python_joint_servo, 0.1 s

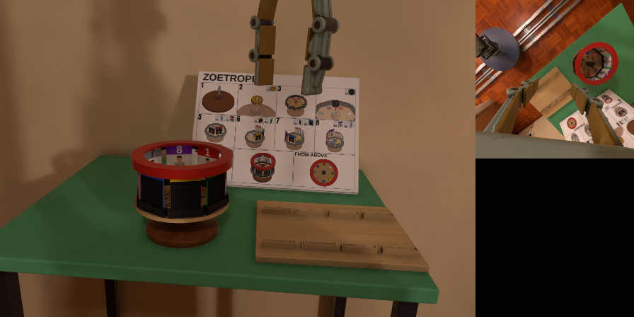R joints -35 26 115 1 37 -98, 566 383 313, 1 1 -100, 73 68 1, 90. Torso joints 163. Camera -74 413 377, 95 6 -30, 7 -100 3
arm.servo_j([-0.617, 0.461, 2.016, 0.010, 0.651, -1.709])
arm.gripper.move(0.090)
torso.move(0.163)

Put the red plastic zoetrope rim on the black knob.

arm.servo_j([-0.619, 0.462, 2.008, -0.005, 0.673, -1.696])
